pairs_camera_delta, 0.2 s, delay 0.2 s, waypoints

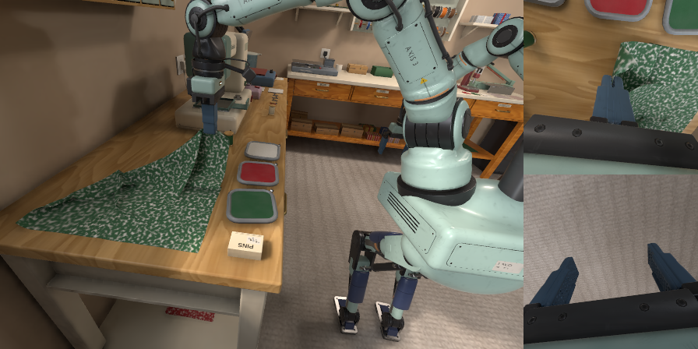R 571 -98 1034, -9 83 55, -99 -13 3, 94. L -126 -115 582, -9 84 54, -10 53 -84, 2. Camera 1118, 9 -83 -55

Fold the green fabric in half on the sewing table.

R: position x=+0 y=+0 z=+1 | L: position x=+3 y=+9 z=+108 rotation rx=-0.2 ry=+0.5 rz=+0.3 grip=+3
